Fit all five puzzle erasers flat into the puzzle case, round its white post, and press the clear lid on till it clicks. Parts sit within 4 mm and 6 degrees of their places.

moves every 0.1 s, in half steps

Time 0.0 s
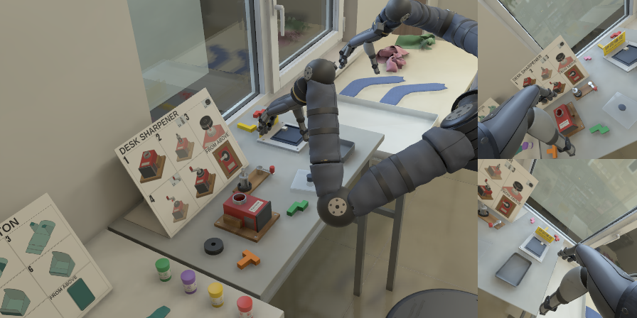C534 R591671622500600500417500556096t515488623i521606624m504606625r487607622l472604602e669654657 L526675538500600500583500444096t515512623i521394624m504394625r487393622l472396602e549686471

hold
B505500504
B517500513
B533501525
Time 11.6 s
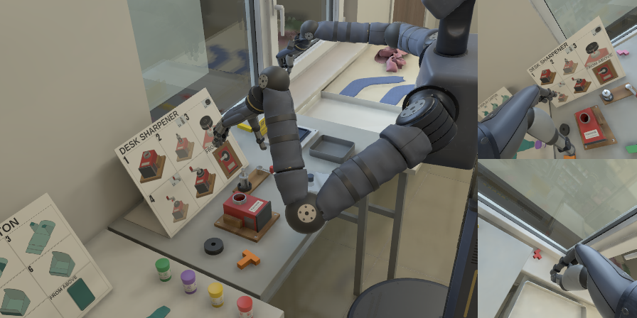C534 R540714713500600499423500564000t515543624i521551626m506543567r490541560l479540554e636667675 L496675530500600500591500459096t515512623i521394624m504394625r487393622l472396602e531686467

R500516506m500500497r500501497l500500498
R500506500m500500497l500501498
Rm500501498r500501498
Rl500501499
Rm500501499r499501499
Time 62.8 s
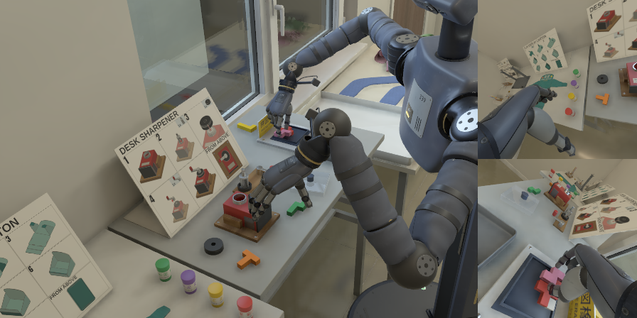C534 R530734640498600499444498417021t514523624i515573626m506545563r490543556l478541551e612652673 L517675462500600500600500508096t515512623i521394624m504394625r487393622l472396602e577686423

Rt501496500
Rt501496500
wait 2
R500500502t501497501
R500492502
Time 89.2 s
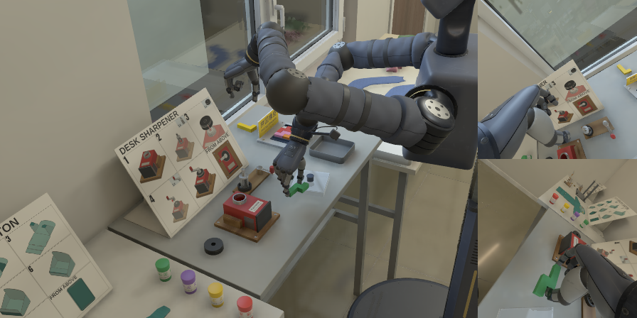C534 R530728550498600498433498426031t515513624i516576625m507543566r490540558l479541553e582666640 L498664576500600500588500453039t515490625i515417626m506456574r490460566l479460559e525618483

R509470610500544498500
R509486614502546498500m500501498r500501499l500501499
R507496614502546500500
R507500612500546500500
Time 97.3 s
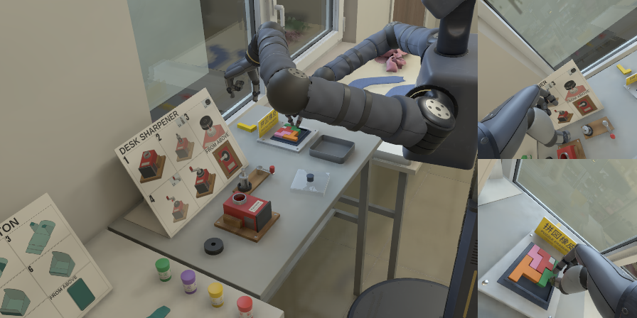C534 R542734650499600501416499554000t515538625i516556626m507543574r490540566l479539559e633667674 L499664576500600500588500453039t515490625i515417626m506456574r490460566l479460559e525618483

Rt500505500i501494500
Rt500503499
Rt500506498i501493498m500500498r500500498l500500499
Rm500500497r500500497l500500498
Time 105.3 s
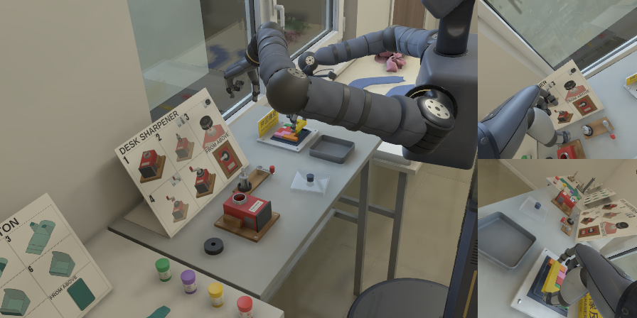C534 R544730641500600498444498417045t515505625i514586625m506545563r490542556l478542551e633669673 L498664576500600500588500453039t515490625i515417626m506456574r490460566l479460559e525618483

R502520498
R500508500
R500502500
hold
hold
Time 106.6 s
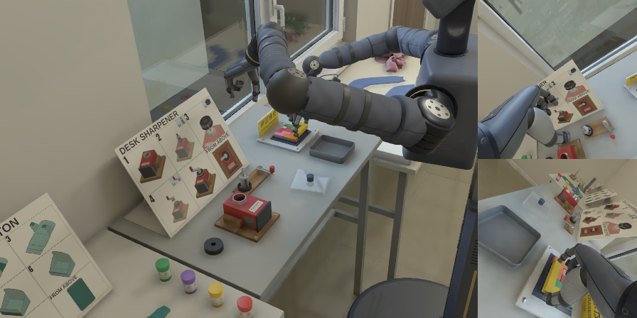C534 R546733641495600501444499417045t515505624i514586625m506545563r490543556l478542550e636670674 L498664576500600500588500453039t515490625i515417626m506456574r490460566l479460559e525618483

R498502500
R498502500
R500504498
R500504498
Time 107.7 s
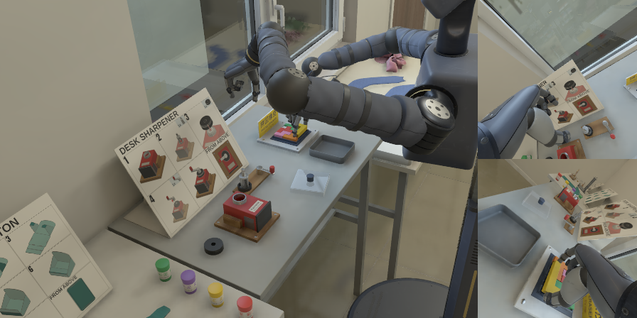C534 R545734640495600501444498417046t515505624i514586625m506545563r490543556l478542550e635671673 L498664576500600500588500453039t515490625i515417626m506456574r490460566l479460559e525618483

Rt500507500i501493500
R502500500t499500500i500499500
R502498500t500499500i500501500
Rt500498500i500503500
Rt501497500i500504500
Rt500497500
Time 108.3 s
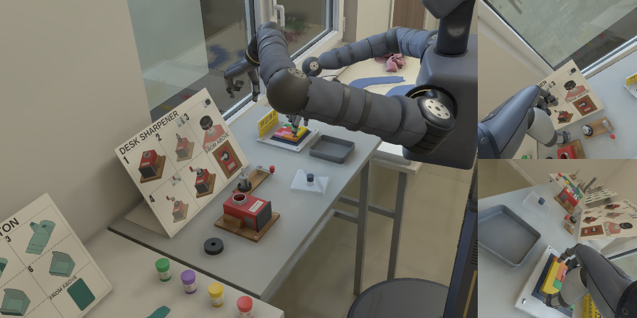C534 R546734640495600501444499417050t515502624i514589625m506545563r490543556l478542550e635671673 L498664576500600500588500453039t515490625i515417626m506456574r490460566l479460559e525618483

Rt500499500i500503500m500499505r500499502l500499501
Rm500500506r500498506l501498505
Rm500500506r500499504l501497505
Rm500500506l501499505
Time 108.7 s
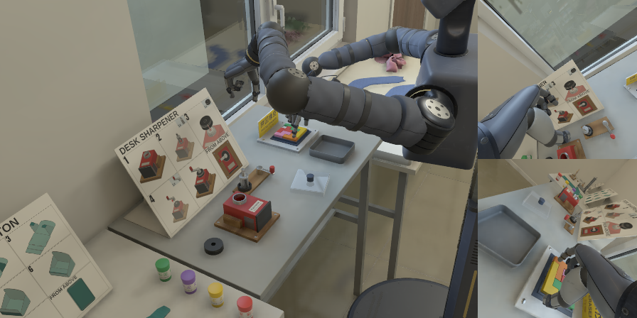C534 R546734640495600501444499417052t515501624i514592625m506544569r490541561l478540555e635671673 L498664576500600500588500453039t515490625i515417626m506456574r490460566l479460559e525618483

R500494500m500499505r500500502l500500503
R498486500l500500503
R498476500500500498500r500500502
R498470500498498496500m500500501r500500502
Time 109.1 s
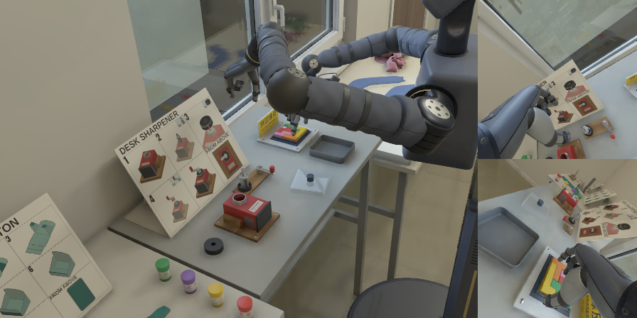C534 R545731640496600501444499417052t515501624i514592625m506543574r490541563l478539558e635670674 L498664576500600500588500453039t515490625i515417626m506456574r490460566l479460559e525618483

R500472500498498494500r500500502l501500501
R500480500500500494500r500500502
R500486500500500496500
R500494500r500499501
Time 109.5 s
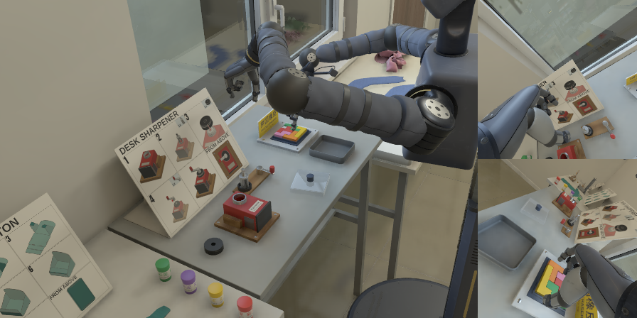C534 R545726640500600500445500417052t515501624i514592625m506543574r490541565l479539559e633668674 L498664576500600500588500453039t515490625i515417626m506456574r490460566l479460559e525618483

Rr500499501
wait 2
Ri501501500
Rt500497500i503504500m500501511
Rt500492500i506508500m499511532
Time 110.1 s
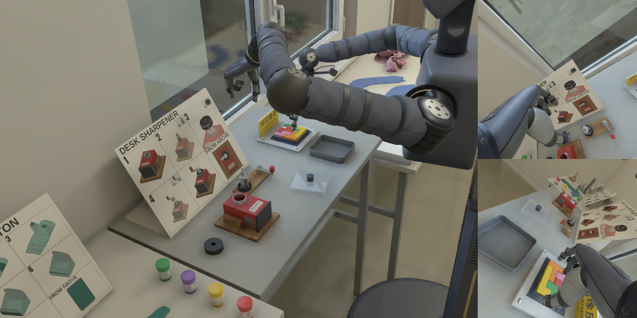C534 R545726640500600500445500417055t515499624i517595625m506543582r490540566l479539559e633668674 L498664576500600500588500453039t515490625i515417626m506456574r490460566l479460559e525618483

Rt500489499i506510499m499539546
Rt500490499i506506500m501559536
Ri504505499m501543516
Rm501524501
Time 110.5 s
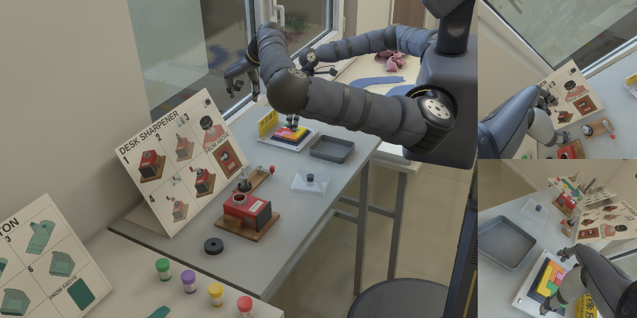C534 R545726640500600500445500417096t515488623i524604625m506598626r490540566l479539559e633668674 L498664576500600500588500453039t515490625i515417626m506456574r490460566l479460559e525618483

Rm500510499
Ri500503499
R500498498500502500500t500508501i500499500m500495500
R501488490500506500500t500516501i500490500m500487500
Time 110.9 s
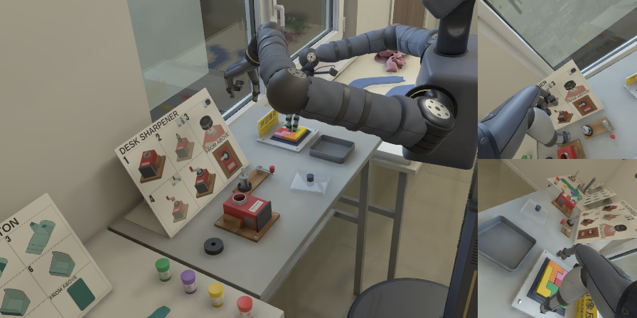C534 R545726640500600500444500417093t515493624i524601626m506601625r490540566l479539559e633668674 L498664576500600500588500453039t515490625i515417626m506456574r490460566l479460559e525618483

R502478478500512500500t500515501i500490500m500487500
R502474450500528500500t500513500i500493499m500487500
R502478420500542500500t500513500i500491499m500488500
R502484406500550500500t500514500i500489500m500488500
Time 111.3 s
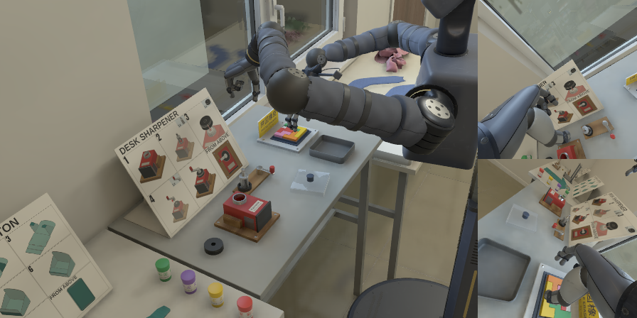C534 R546721627500600500426500433059t515511624i524587625m506584625r490540566l479539559e635666674 L499664576500600500588500453039t515490625i515417626m506456574r490460566l479460559e525618483

R502492402500552500500t500512500i500488500m500488500
R500494402500552500500t500509500i500488500m500489500e463524487
R500496404500554500500t500502500i500490500m500495500
R500498404498556500500t500502500i500495500m500497500
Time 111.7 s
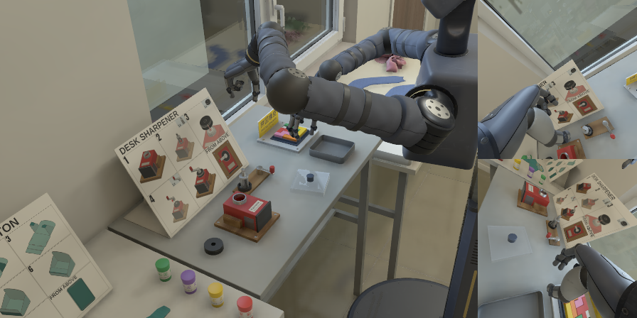C534 R546720605500600501405501468037t515521624i524573626m506573625r490540566l479539559e627670672 L498664576500600500588500453039t515490625i515417626m506456574r490460566l479460559e525618483

R500500402498556500500i500499500
R500504402500554500500t501500500i500499500
R500504402502554500500t501502500i500497500m500499500
R500506406500552500500t500501500i500499500e394532408
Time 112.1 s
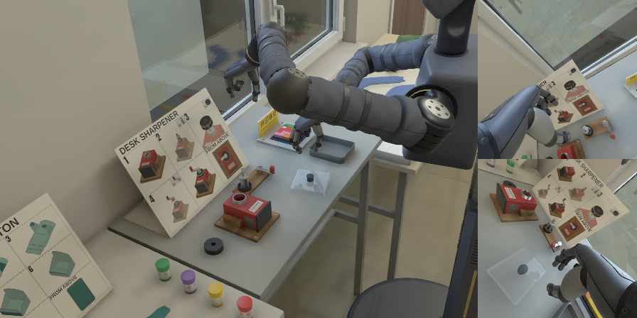C534 R546720583500600499400500509034t515522624i524571626m506571625r490540566l479539559e606681658 L498664576500600500588500453039t515490625i515417626m506456574r490460566l479460559e525618483

R501510416500548500500e408524405
R503514438502536500500e437526419
R505520459502524500500e465526445
R502520480
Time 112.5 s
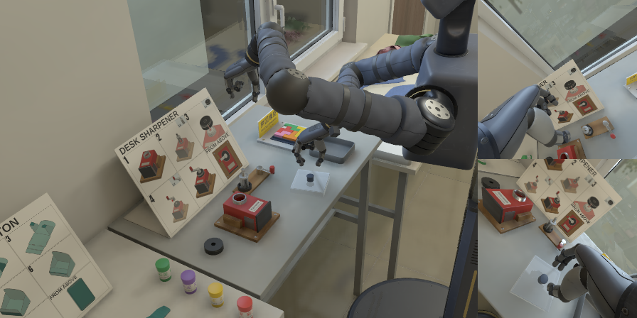C534 R546724571500600500405500533034t515522624i524571626m506571625r490540566l479539559e591686641 L498665576500600500588500453039t515490625i515417626m506456574r490460566l479460559e525618483

R502522494500502500500
R500514500
hold
hold
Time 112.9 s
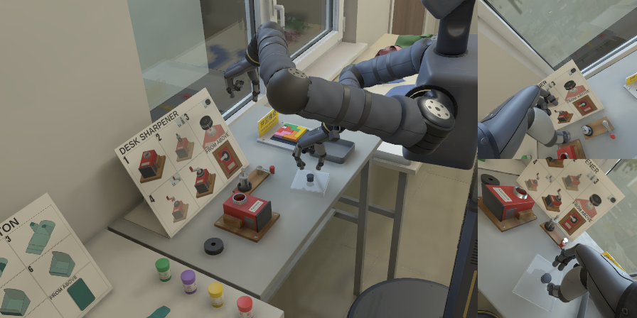C534 R546726571500600500406500533034t515522624i524571626m506571625r490540566l479539559e591688640 L498664576500600500588500453039t515490625i515417626m506456574r490460566l479460559e525618483

R500514498
R502528498
R504536498
R504538498
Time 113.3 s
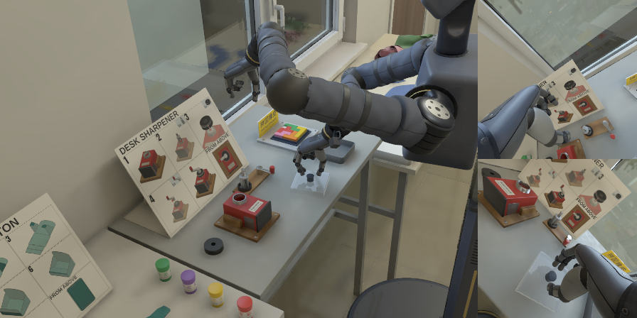C534 R546732570500600500405500533034t515522624i524571626m506571625r490540566l479539559e592691640 L498664576500600500588500453039t515490625i515417626m506456574r490460566l479460559e525618483

R502532500
R500520502
R500508500
R500502500
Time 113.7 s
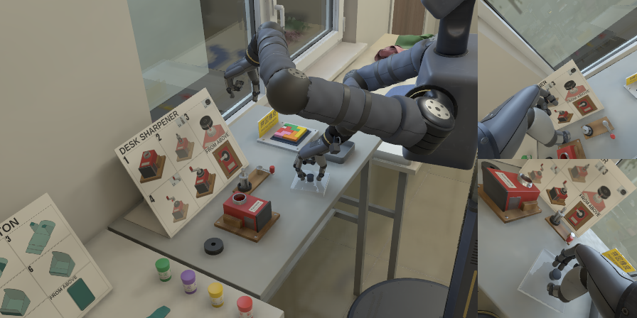C534 R546736570500600500405500533034t515522624i524571626m506571625r490540566l479539559e594693639 L498664576500600500588500453039t515490625i515417626m506456574r490460566l479460559e525618483

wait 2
Rt500505500i500495500m500496500
hold
Rt500505500i500494500m500496500
Rt500504500i500494500m500496500
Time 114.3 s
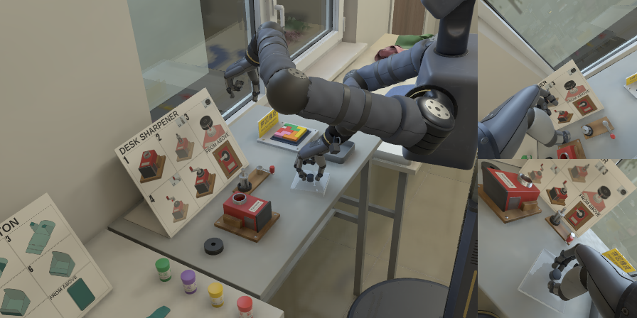C534 R546736570500600500405500533024t515527624i524566626m506567625r490540566l479539559e594693639 L498664576500600500588500453039t515490625i515417626m506456574r490460566l479460559e525618483

Rt500504500i500494500m500496500
Rt500504500i500494500m500495500
Rt500499500i500499500m500495500
Rt500506498i499496498m500498499
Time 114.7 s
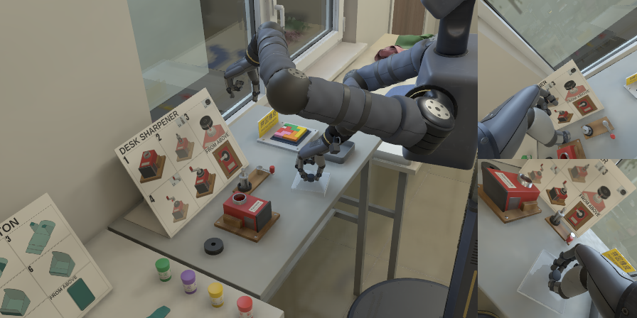C534 R546736570500600500405500533018t515529625i524561626m506563626r490540566l479539559e594693639 L498664576500600500588500453039t515490625i515417626m506456574r490460566l479460559e525618483

Rt501517495i498492497m500495497r500500498l500500498
Rt502522493i498490497m500493496r500500497
R500490502r500500497l501500497
R500474504i499489496m500491496r500500497e492484505
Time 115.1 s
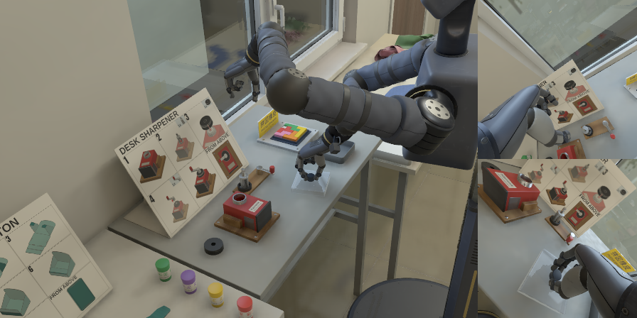C534 R546735570500600500405500533015t515531624i523561626m506563625r490540563l479539557e594693640 L498664576500600500588500453039t515490625i515417626m506456574r490460566l479460559e525618483

R499452518500502500500t502520493m500490496r500500497l501501498e493472517
R495430543500506500500i498489496r500500497l500500498e503464534
R492432571500508500500t503521492r500500497l500500498e518458551
R490450595500508498500t503523492i497489496m499489496l500500498
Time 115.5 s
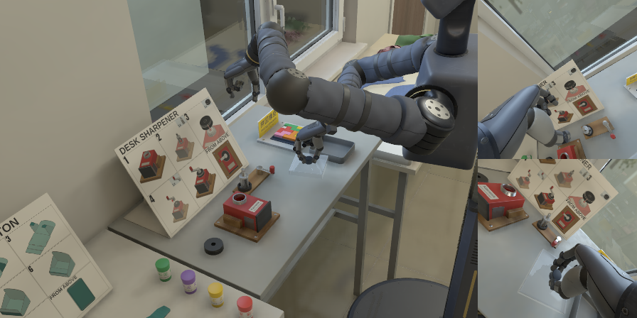C534 R545723579500600500407500536015t515531624i524560625m506563625r490540560l479540554e595685647 L498664576500600500588500453039t515490625i515417626m506456574r490460566l479460559e525618483

R487470609500510498500t503525490i498487495m499488495r500501497l500501498
R485486614500512500500t503527489i498486495m499487494l500501498
R483494614500512500500e567474559
R483496612500512500500t503526490r500501499l500501499e564472551
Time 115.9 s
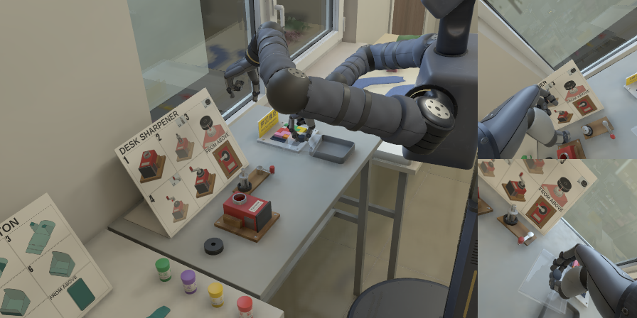C534 R542718604500600500410500544014t515532624i525560625m505562625r490541557l478541552e609679661 L498664576500600500588500453039t515490625i515417626m506456574r490460566l479460559e525618483

R485498614500512502500e564474543
R485500618500512502500
R485506614500512500500r499502499
R486514603502510500500
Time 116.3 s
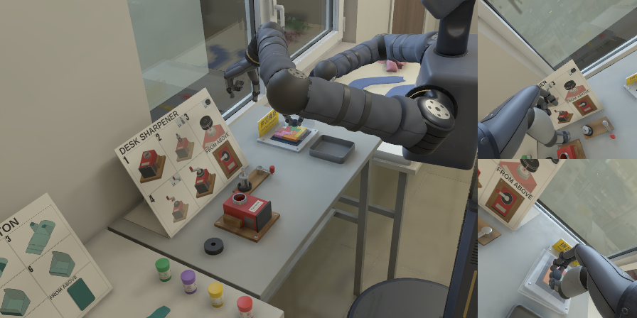C534 R539719630500600499415500552014t515532624i525559625m505562625r490542556l478541551e623674669 L499664576500600500588500453039t515490625i515417626m506456574r490460566l479460559e525618483

R488524581502508500500
R490530553500506500500
R494530527500504502500
R499526510
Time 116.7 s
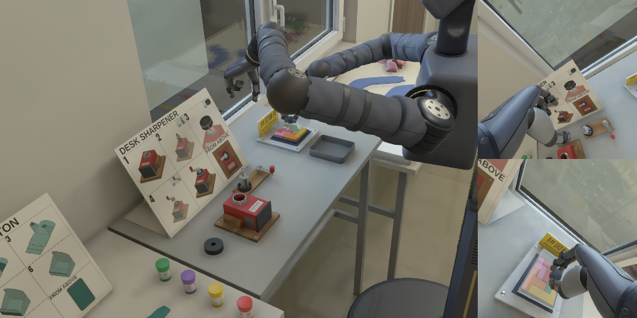C534 R537725643500600500417500556014t515532624i525559625m505562625r490543556l478541551e628675671 L498664576500600500588500453039t515490625i515417626m506456574r490460566l479460559e525618483

R500518502
hold
hold
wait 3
R500500498
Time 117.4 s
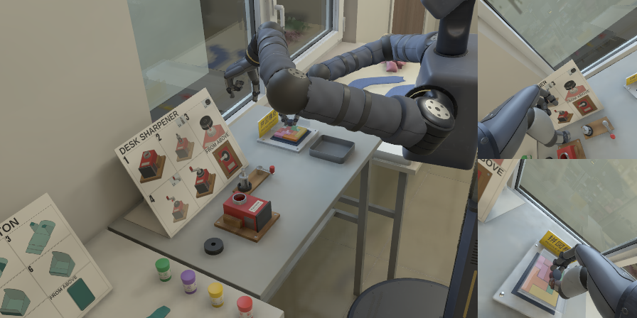C534 R537727643500600500417500556014t515532624i525559625m505562625r490543556l478541551e628676670 L498664576500600500588500453039t515490625i515417626m506456574r490460566l479460559e525618483

R500502496
R500504496
R500508498
R500510500e502496502
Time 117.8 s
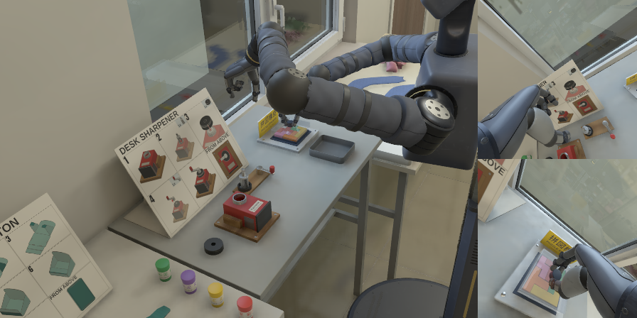C534 R537728643500600500417500556014t515532624i525559625m505562625r490543556l478541551e628677670 L498664576500600500588500453039t515490625i515417626m506456574r490460566l479460559e525618483

R500510500
R500508500
R502510498498500500500
R500510500
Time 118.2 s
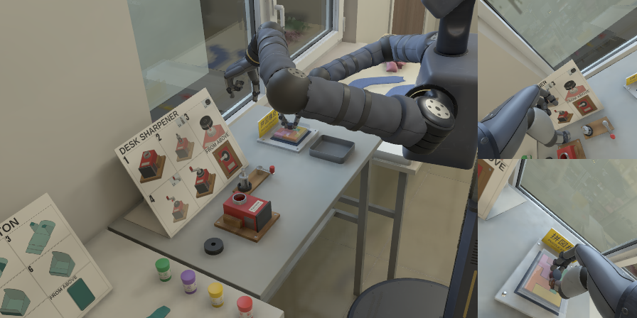C534 R537731643499600499417500556014t515532624i525559625m505562625r490543556l478541551e628676670 L498664576500600500588500453039t515490625i515417626m506456574r490460566l479460559e525617483

R500512502
R500512500
R500512500
R500514500
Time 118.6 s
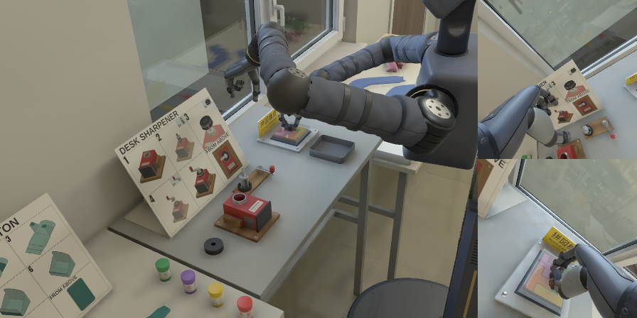C534 R537732643499600499417499556014t515532624i525559625m505562624r490543556l478541551e628677670 L499664576500600500588500453039t515490625i515417626m506456574r490460566l479460559e525617483

R500518500
R500524500
R500528500
R498500502
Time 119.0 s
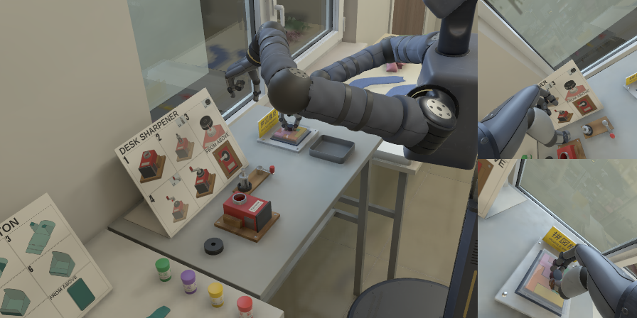C534 R537733643498600499417499556013t515532624i524558625m505562624r490543556l478541551e628678670 L499664576500600500588500453039t515490625i515417626m506456574r490460566l479460559e525617483

R498500500500500498500
hold
R500502500
hold
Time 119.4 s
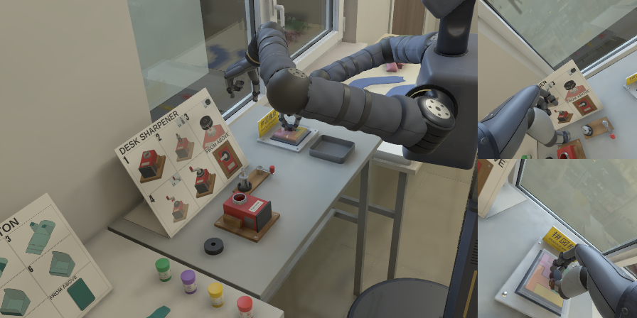C534 R537732643499600499417500556013t515532624i525558625m505562624r490543556l478541551e628678670 L499664576500600500588500453039t515490625i515417626m506456574r490460566l479460559e525618483

hold
R500500500
R500498500
hold
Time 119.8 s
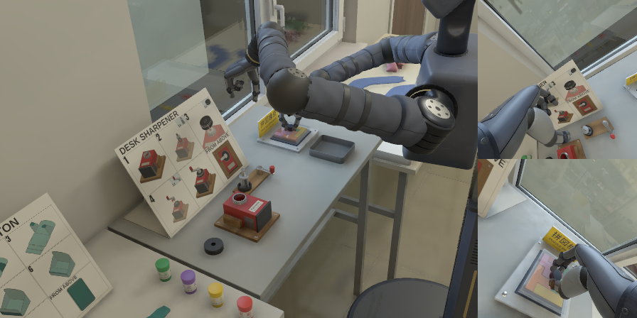C534 R537732643499600499417500556013t515532624i525558625m505562624r490543556l478541551e628678670 L498664576500600500588500453039t515490625i515417626m506456574r490460566l479460559e525617483

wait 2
Rt501514496i498494498m501494498
Rt499500500i500499500m500499500
Rt500499500i500501500m500501500
Rt500498500i500502500m499502500
Rt500497500i500504500m500504500
Rt500494500i500510500m500507500r500499502l500499502
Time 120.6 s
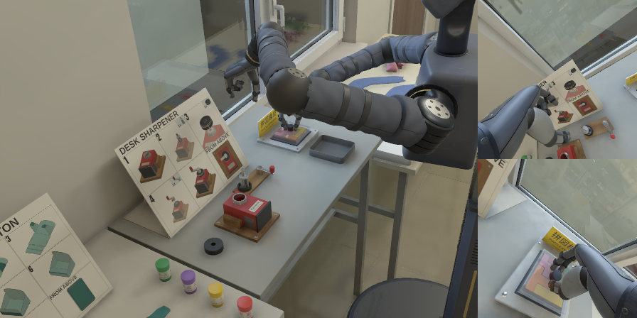C534 R537732643499600499417500556020t514528624i525561625m505565625r490543556l478541551e628678670 L498664576500600500588500453039t515490625i515417626m506456574r490460566l479460559e525617483

Rm501506500r501497503l500499504
Rt501497500i499505500m501502500r500499505l500499503
Rr500499503l501498503
Rr500500502l501498503
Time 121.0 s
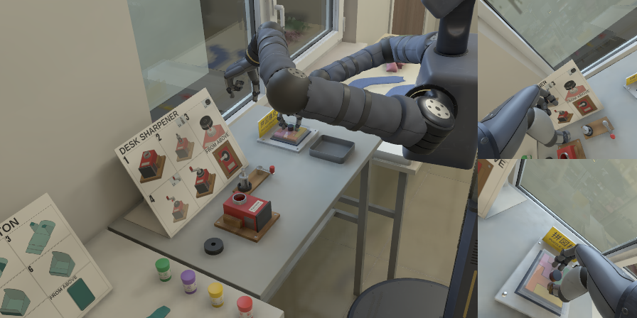C534 R537732643499600499417500556031t515523624i524570625m506570625r490541561l478540555e628678670 L498664576500600500588500453039t515490625i515417626m506456574r490460566l479460559e525617483

R502496500r500500502l501499503
R502490500r500500502
R502480500r500500502l501500502
R502470500r500500502
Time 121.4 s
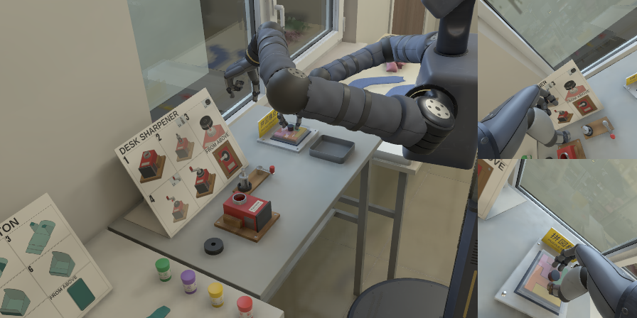C534 R537730643499600499417500556031t515523624i524569625m506569625r490541563l479539558e629677670 L498664576500600500588500453039t515490625i515417626m506456574r490460566l479460559e525617483

R500470500r500500502l500500501
R500480500r500500502
R500490498
hold
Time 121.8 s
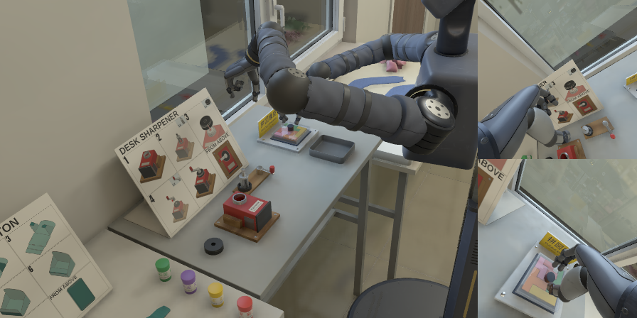C534 R537725643499600499417500556031t515523624i524569625m506569625r490541565l479538559e628675671 L498664576500600500588500453039t515490625i515417626m506456574r490460566l479460559e525617483

R500498500
hold
hold
R500484500t500492500i500509500m501509500
R504464498t500484500i500517500m501518500
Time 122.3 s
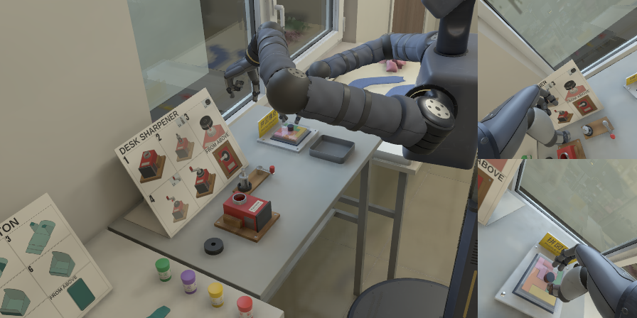C534 R537724643499600499417500556035t515522624i524572626m506572625r490541566l479538559e628675671 L498664576500600500588500453039t515490625i515417626m506456574r490460566l479460559e525617483

R515436493t500477500i500523500m500524500
R531418483t500476500i500525499m500525500e507462511
R554420470t500482499m500519500e515460513
R573436460500500498500t500489498m500511500
